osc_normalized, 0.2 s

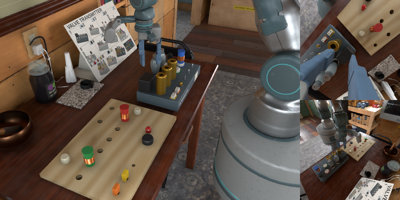R 544 -36 199, 1 -1 -100, 73 68 0, 43. Camera -32 693 696, 48 -64 -59, -80 -60 0

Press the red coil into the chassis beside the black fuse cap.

[-0.021, 0.345, -0.025, 0.000, 0.000, 0.000, 0.04]
